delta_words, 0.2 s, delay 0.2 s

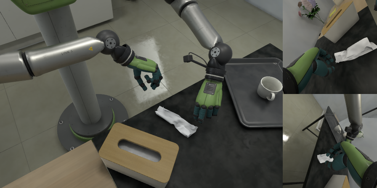R 24 588 483, 16 93 -34, 96 -6 29, 15, tips 15 32 124, 23 61 126, 6 62 125, -10 40 66, -22 39 60. L 206 647 394, 5 98 -21, 43 17 89, 15, tips 15 -32 125, 24 -62 125, 6 -61 125, -10 -40 66, -21 -39 60. Camera 708, 0 80 61, 100 1 0

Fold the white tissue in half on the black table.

R left 66 up 56 near 47 tipaway 5 cw 5 close 1t500500500m500500500r500500500l500500500 L left 28 up 13 away 6 tipaway 7 ccw 16 close 1t500500500i500500500m500500500r500500500l500500500
